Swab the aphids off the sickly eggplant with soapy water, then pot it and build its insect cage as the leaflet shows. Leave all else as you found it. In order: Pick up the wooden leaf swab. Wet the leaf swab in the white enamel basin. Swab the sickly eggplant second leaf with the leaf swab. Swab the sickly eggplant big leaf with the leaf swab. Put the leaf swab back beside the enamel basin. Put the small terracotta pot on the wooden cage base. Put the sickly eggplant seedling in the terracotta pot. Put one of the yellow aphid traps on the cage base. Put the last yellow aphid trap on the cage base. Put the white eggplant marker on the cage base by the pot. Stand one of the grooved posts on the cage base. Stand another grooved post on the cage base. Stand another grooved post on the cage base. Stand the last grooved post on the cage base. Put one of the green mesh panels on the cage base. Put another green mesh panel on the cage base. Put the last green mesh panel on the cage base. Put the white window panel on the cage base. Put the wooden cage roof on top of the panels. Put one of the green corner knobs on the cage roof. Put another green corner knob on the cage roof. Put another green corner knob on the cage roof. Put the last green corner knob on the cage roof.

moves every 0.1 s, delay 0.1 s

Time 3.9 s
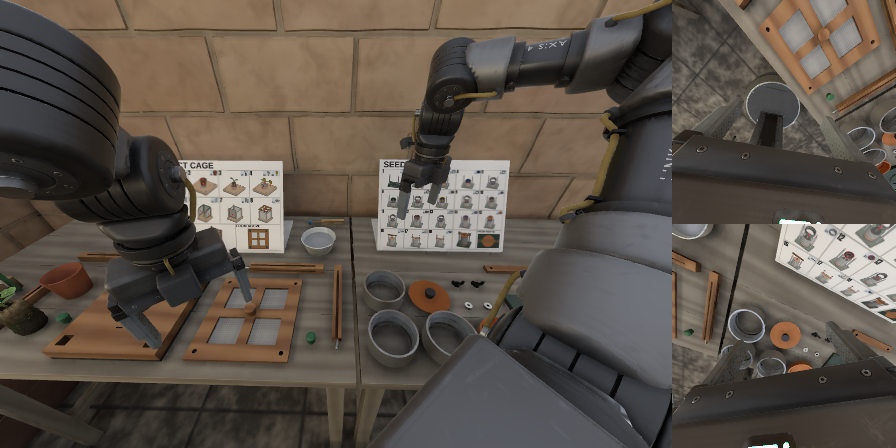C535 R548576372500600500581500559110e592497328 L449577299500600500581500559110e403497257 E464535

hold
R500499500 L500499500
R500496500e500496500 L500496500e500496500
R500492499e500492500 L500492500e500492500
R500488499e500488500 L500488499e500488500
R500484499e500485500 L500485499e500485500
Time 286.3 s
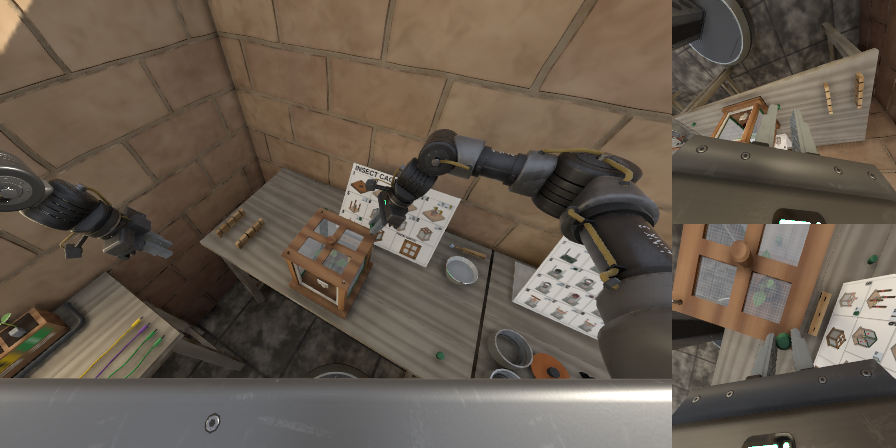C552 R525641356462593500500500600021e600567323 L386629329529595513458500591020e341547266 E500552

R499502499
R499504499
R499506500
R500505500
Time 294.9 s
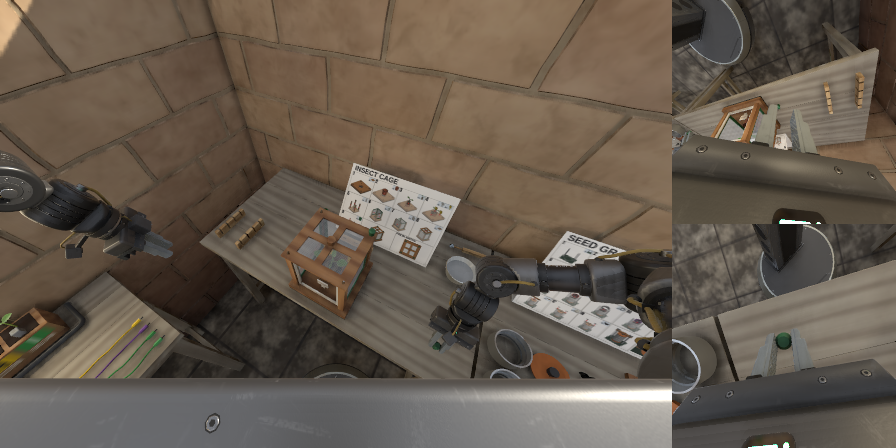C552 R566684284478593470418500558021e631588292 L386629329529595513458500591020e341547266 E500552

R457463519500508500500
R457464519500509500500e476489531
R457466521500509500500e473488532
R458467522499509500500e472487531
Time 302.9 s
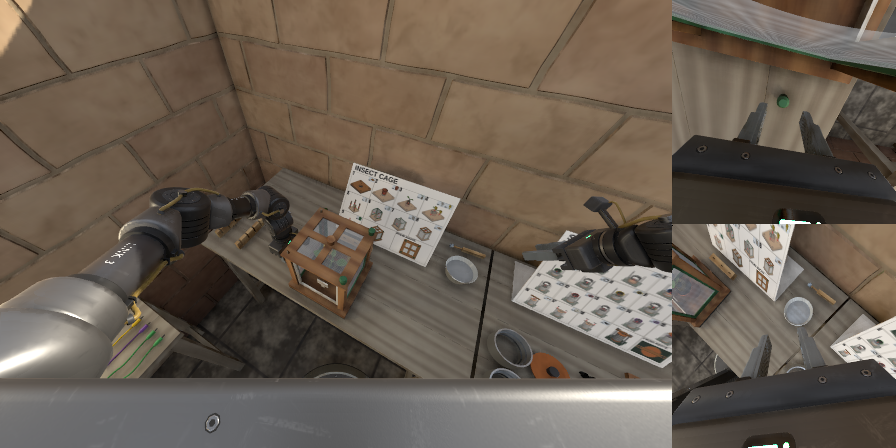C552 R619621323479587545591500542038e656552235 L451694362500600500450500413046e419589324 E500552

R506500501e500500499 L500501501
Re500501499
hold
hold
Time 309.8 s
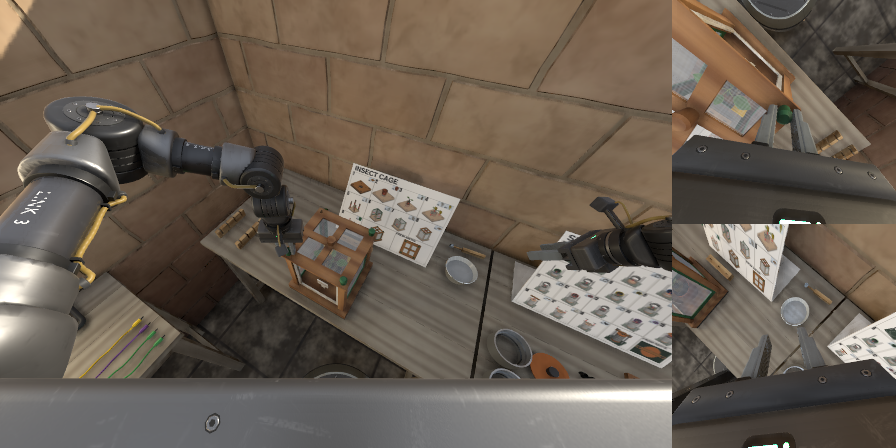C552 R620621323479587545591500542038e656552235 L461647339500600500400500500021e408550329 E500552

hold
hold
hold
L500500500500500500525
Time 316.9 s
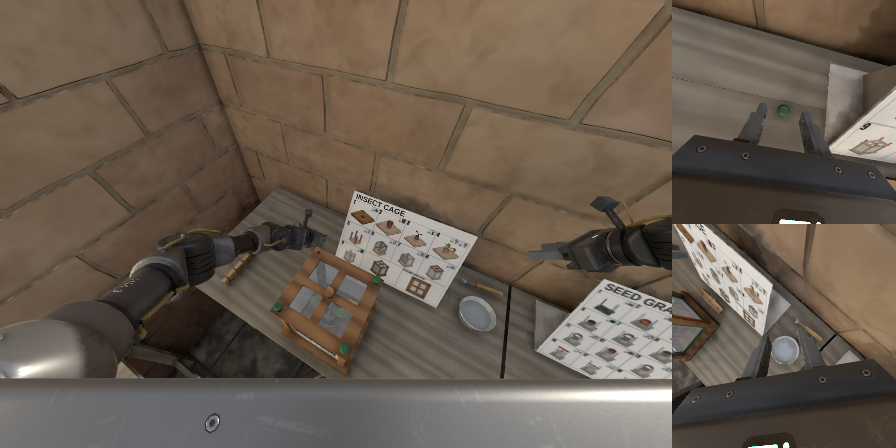C552 R620621323479587545591500542038e656552235 L481694388533574558587500451046e417610312 E500552

hold
hold
L502508502
L505517505501500500500
L507523507
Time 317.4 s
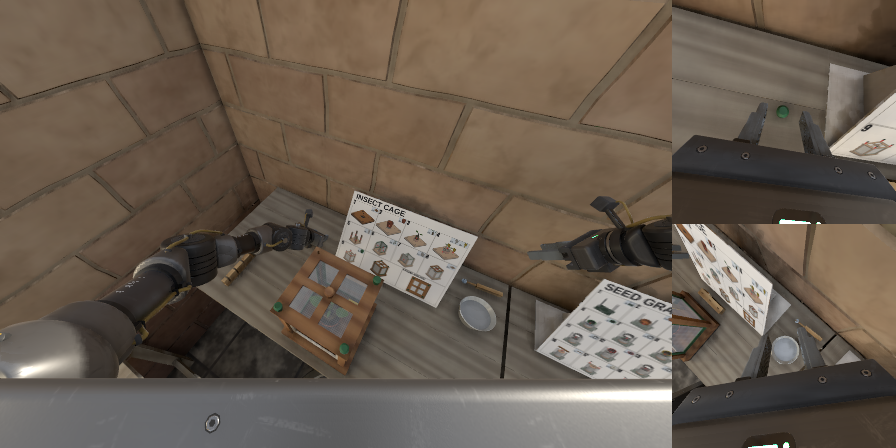C552 R620621323479587545591500542038e657552235 L482697389533574558587500450046e421611311 E500552

L507522508
L505518507
L503511504
L500505502
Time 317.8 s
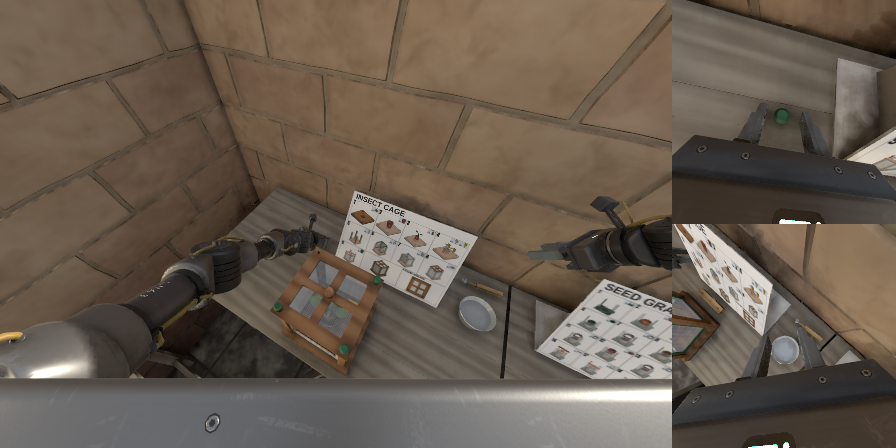C552 R620621323479587545591500542038e656552235 L484705392533574559587500450046e434614309 E500552

hold
hold
hold
hold
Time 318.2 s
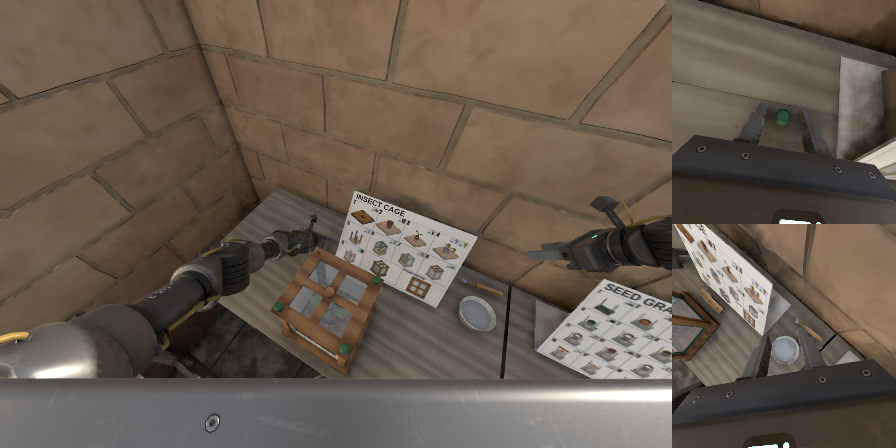C552 R620621323479587545591500542038e656552235 L484705392533574559587500450046e435615309 E500552

L500500500500500500463
hold
hold
hold
hold
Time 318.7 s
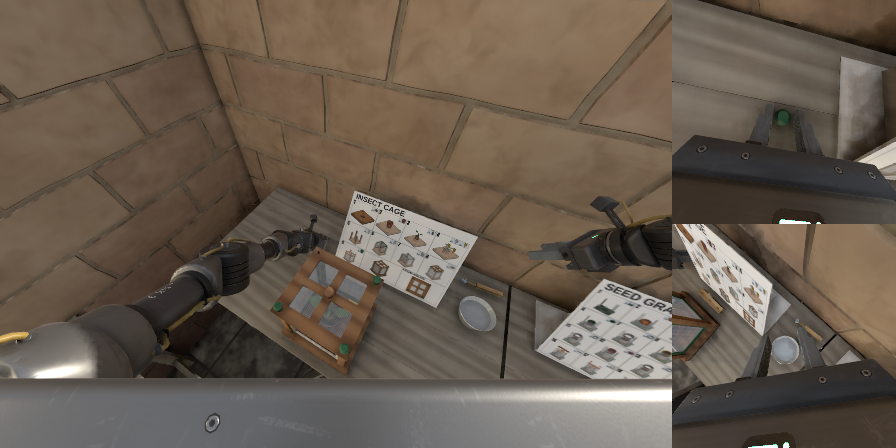C552 R620621323479587545591500542038e656552235 L484706392533574559587500450021e435615309 E500552

hold
L500494501
L500485501
L499474500e469486511
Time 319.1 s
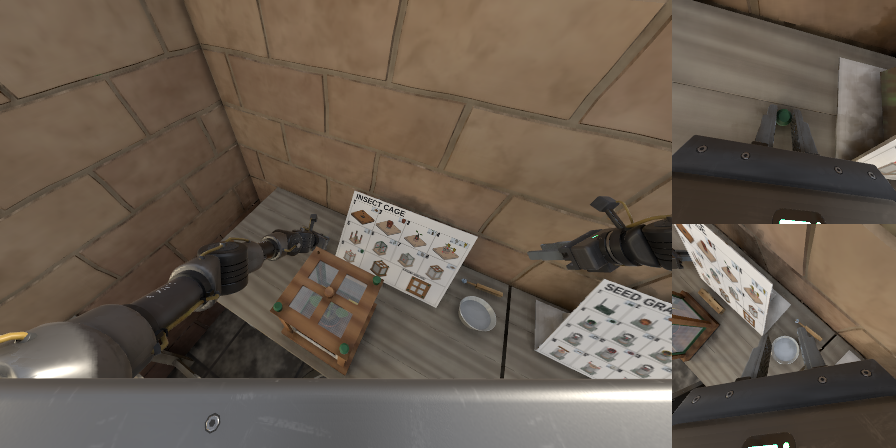C552 R620621323479587545591500542038e656552235 L484703392533574559587501451021e432614310 E500552

L500465498
L499457495
L500450492
L500444488500504500500
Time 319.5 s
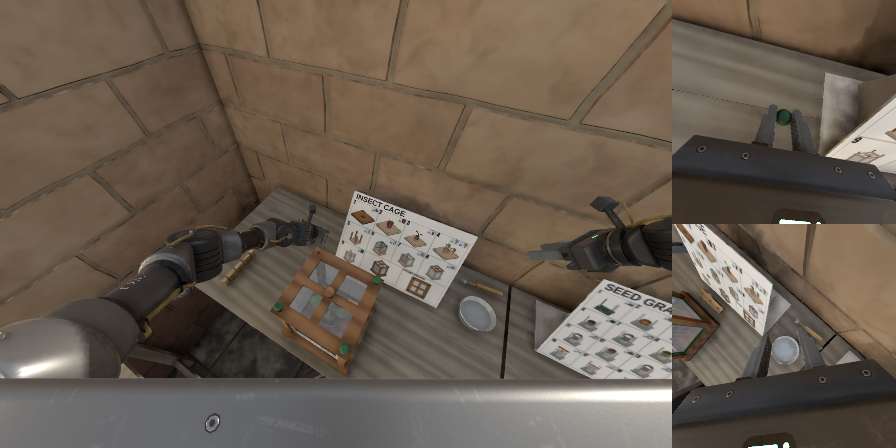C552 R620621323479587545591500542038e657552235 L484686390533574559587501451021e416606314 E500552

L501444485499510500500e463470509
L501445484499517500500e466465510
L502445483499522500500e470463510
L502446480500525500500e471462508
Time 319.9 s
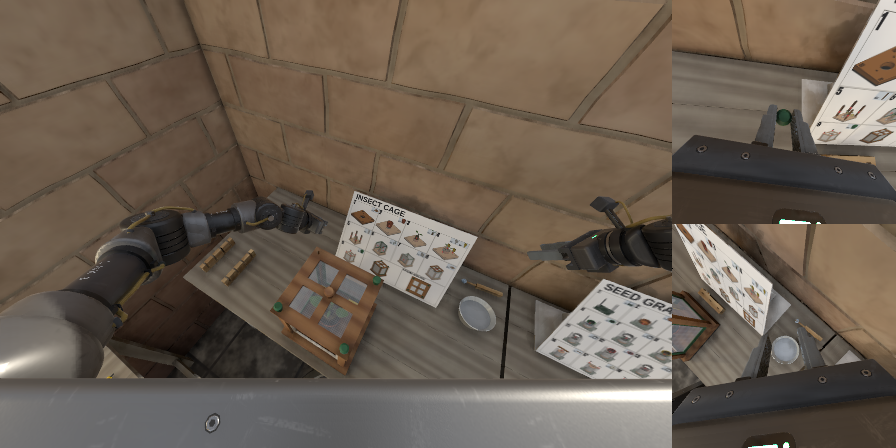C552 R620621323479587545591500542038e656552235 L484664384544574551575501434021e401593318 E500552

L503448476500527500500
L503453470499526500500
L502456463499526500500
L501462454499527500500
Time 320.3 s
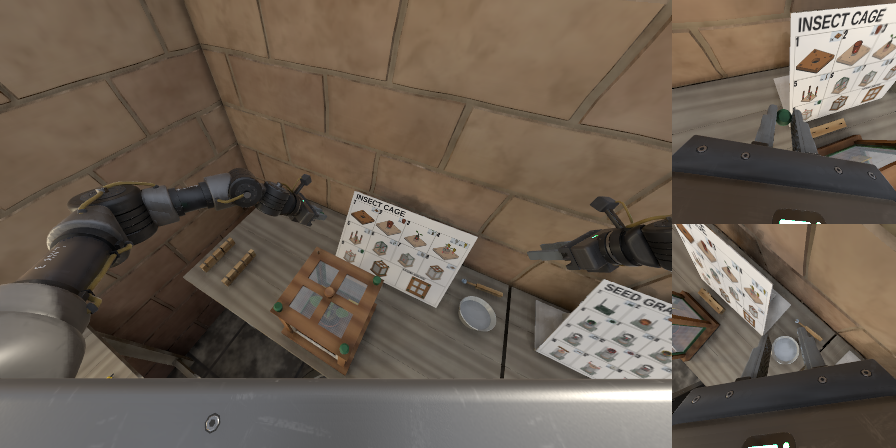C552 R620621323479587545591500542038e656552235 L485642370560574530543501410021e391580319 E500552

L500468447499527500500
L499478442499526500500e482482495
L498488441499525500500e484487494
L498500449499521499500e488496494
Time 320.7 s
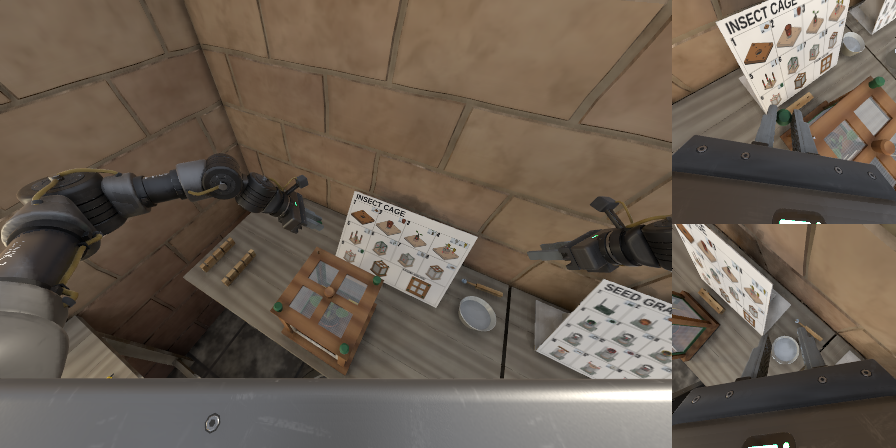C552 R620621323479587545591500542038e656552235 L485634350566574510514501401021e383572317 E500552

L499511463499513499500
L500516479499506500500
L500514491
L500509498500501500500
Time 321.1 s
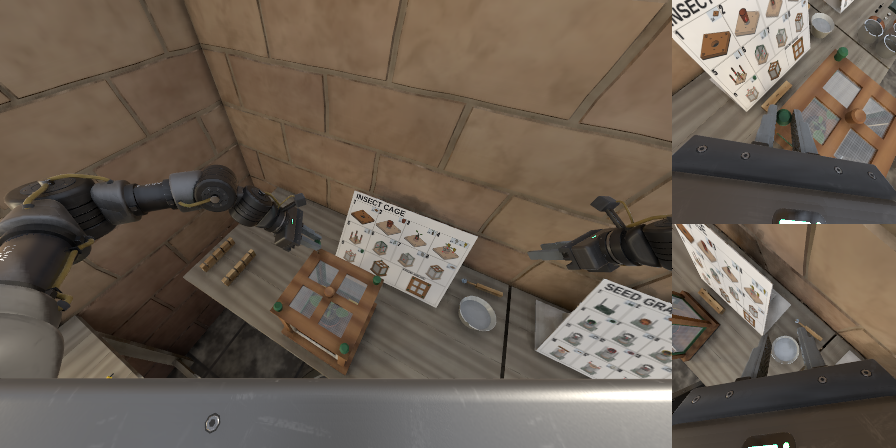C552 R620621323479587545591500542038e656552235 L485639339567574501502500400021e382575315 E500552

L500504499
hold
hold
hold
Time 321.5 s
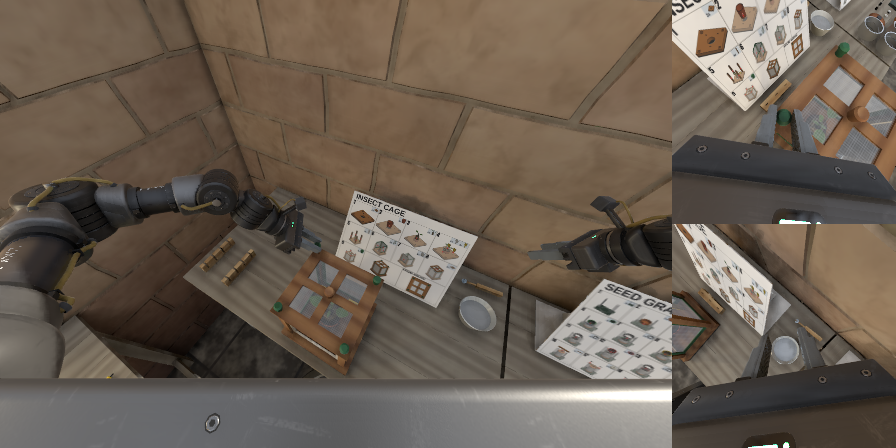C552 R620621323479587545591500542038e656552235 L485640339567574501501500400021e382575315 E500552

hold
L500502500
L500504500
L499505499
L499505499500500499500
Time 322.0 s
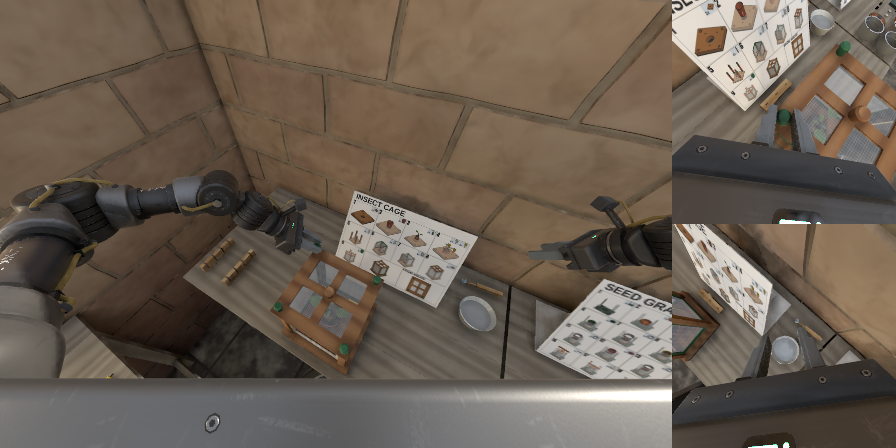C552 R620621323479587545591500542038e656552235 L484641339567574501501500400021e382576315 E500552

L499504499
L500503500
L500503500
L501503499
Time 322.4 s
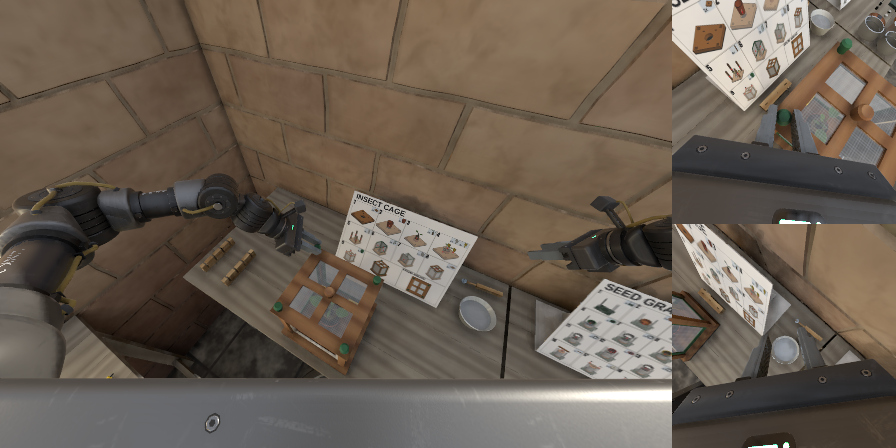C552 R620621323479587545591500542038e656552235 L484642339568573501501500400021e382577314 E500552

L500503499
L500503499
L500504500
L500505500
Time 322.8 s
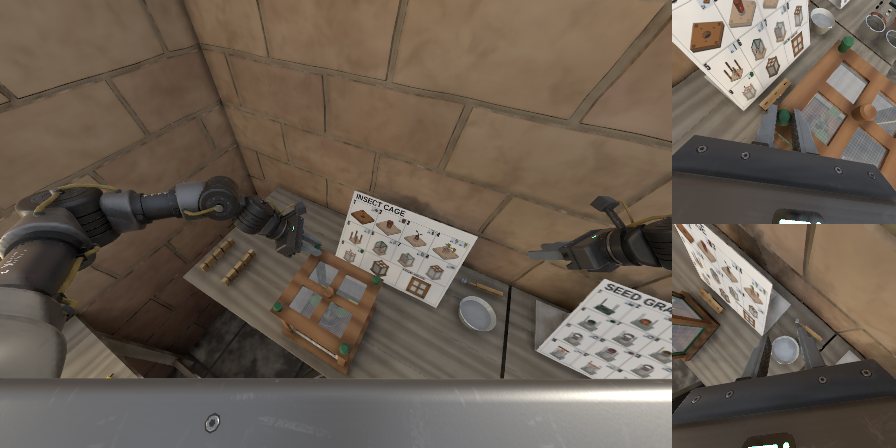C552 R620621323479587545591500542038e656552235 L485644338568573501501500400021e382578314 E500552

L500504501
L500503500
L500503500
L500504500
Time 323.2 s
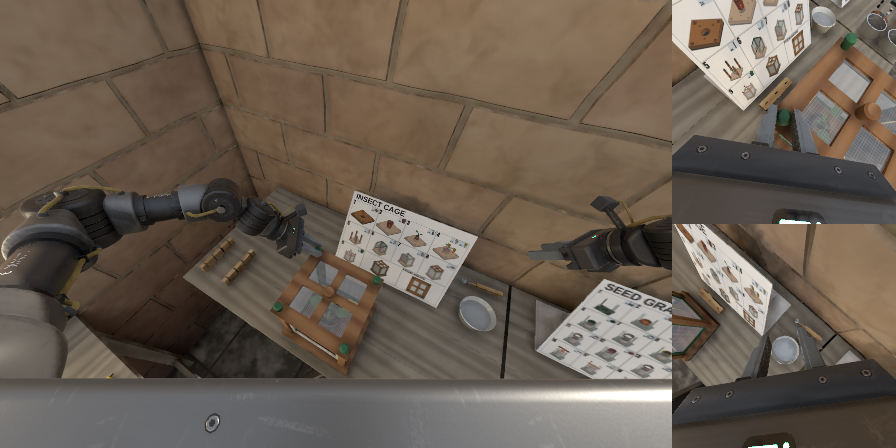C552 R620621323479587545591500542038e656552235 L485645339568573501501500400021e382579314 E500552

hold
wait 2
L500500501500500500500
hold
hold
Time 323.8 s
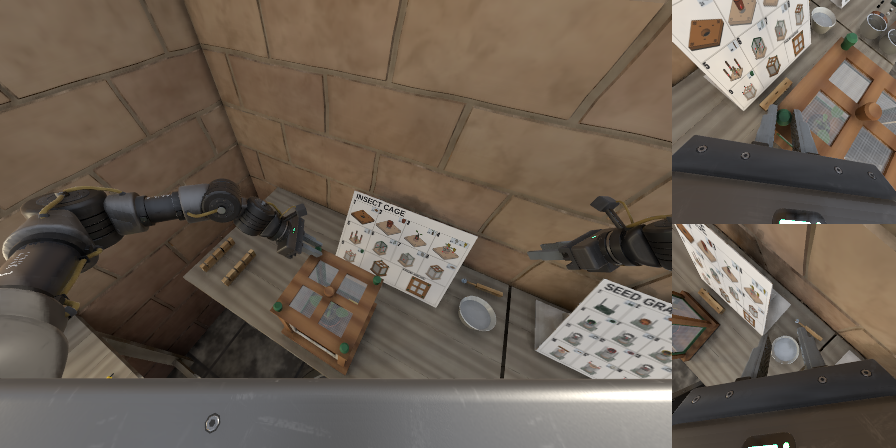C552 R620621323479587545591500542038e656552235 L485645339568573501501500400021e382579314 E500552

hold
L500500500500500500517
hold
hold
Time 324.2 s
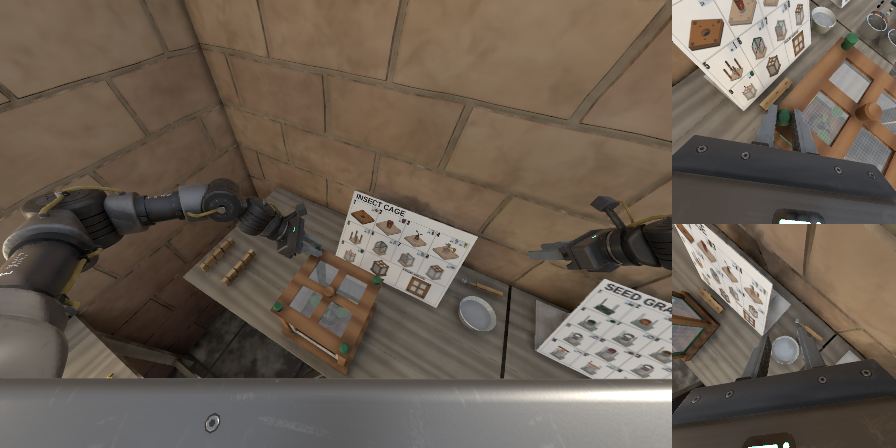C552 R620621323479587545591500542038e656552235 L485645339568573501501500400033e382579314 E500552

hold
hold
L496494498
L491486497
L486476498
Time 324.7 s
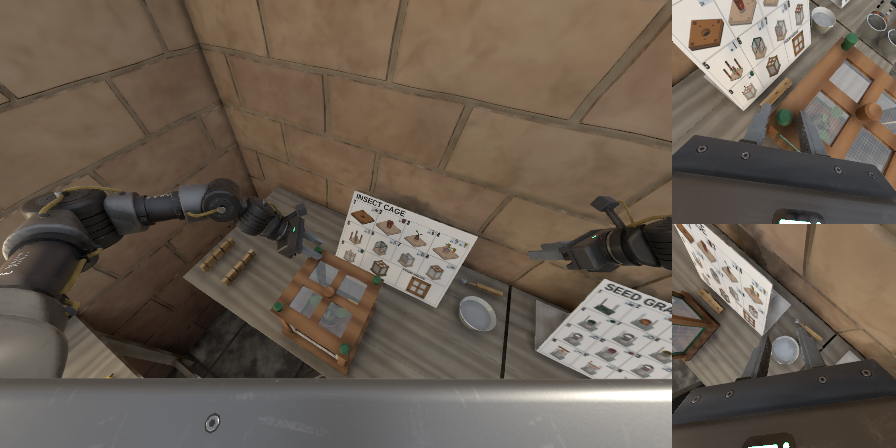C552 R620621323479587545591500542038e656552235 L483643338568573501501500400038e380578313 E500552

L483469498
L483464491
L484460482
L483458473
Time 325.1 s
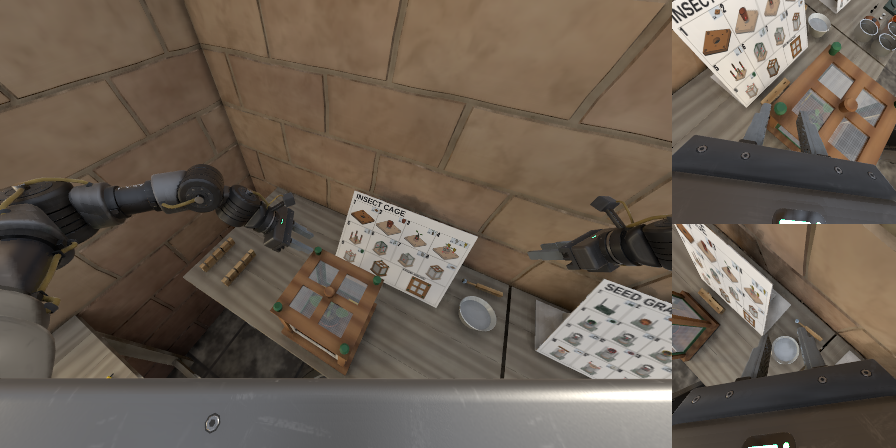C552 R620621323479587545591500542038e656552235 L477631336568573501501501400038e373569310 E500552

L482457468e477470485
L482458465
L483460463
L486468467
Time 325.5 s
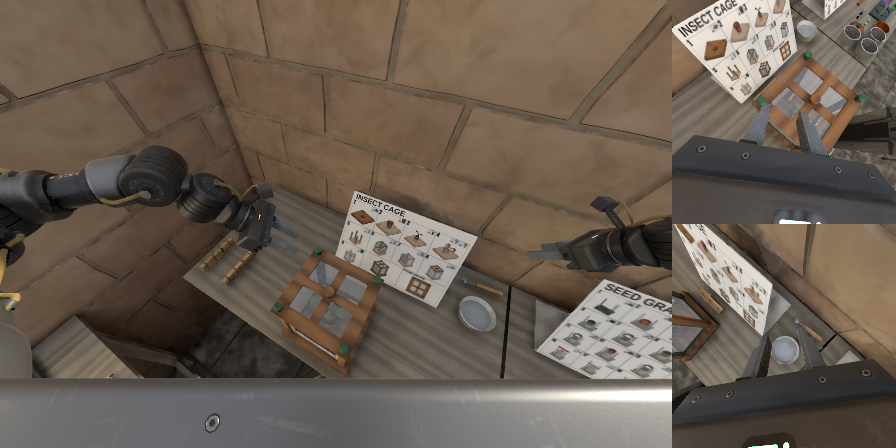C552 R620621323479587545591500542038e656552235 L470614323568573502502501400038e363558303 E500552

L490477474
L493485482
L495491488
L497496494
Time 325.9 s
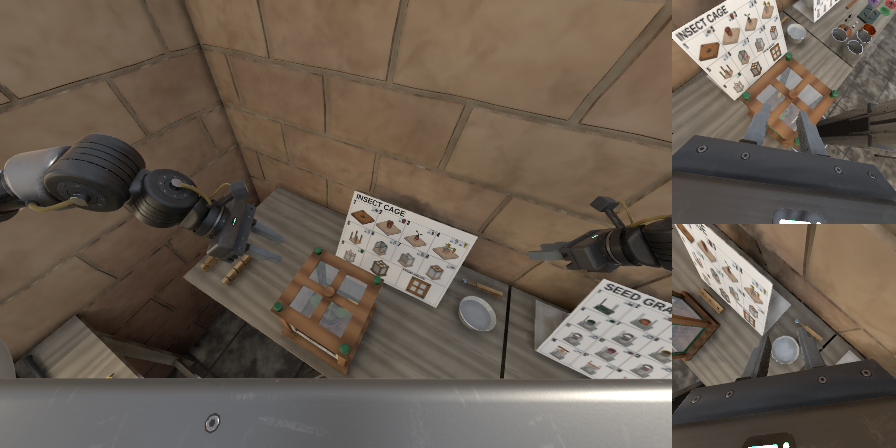C552 R620621323479587545591500542038e656552235 L466605313568573501501501400038e358554298 E500552

hold
hold
hold
hold
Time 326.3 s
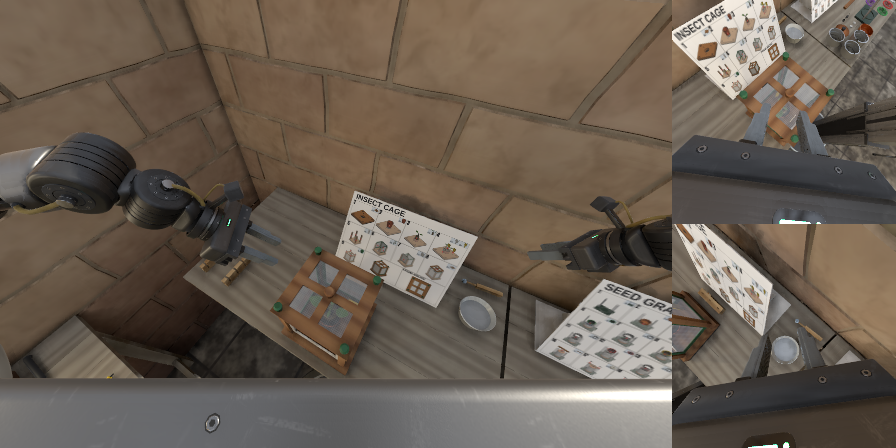C552 R620621323479587545591500542038e656552235 L465604312568573501501500400038e358554297 E500552

hold
hold
hold
hold
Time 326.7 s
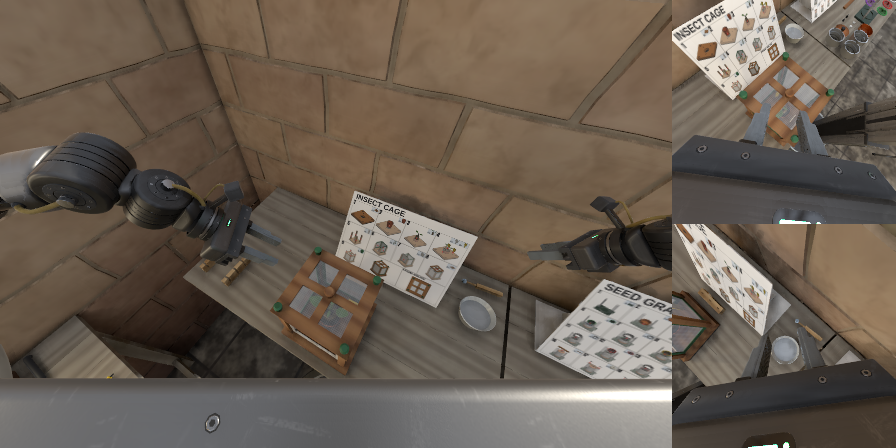C552 R620621323479587545591500542038e656552235 L465604312568573501501500400038e358554297 E500552

hold
hold
hold
hold
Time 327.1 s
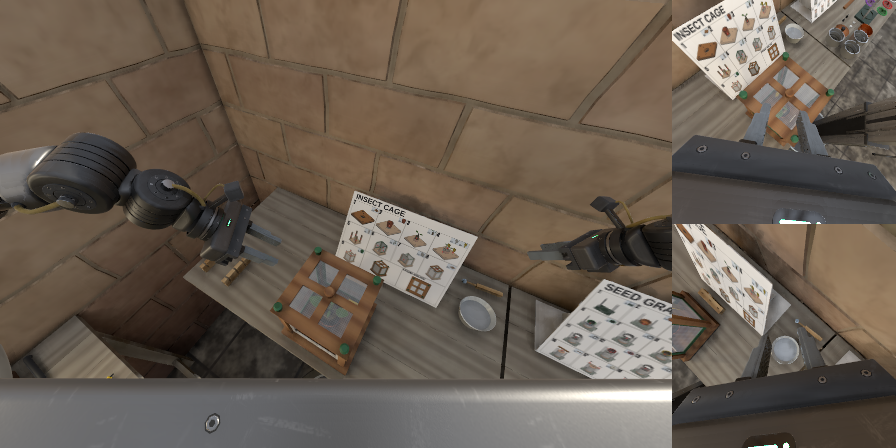C552 R620621323479587545591500542038e656552235 L466604312568573501501500400038e358554297 E500552

done
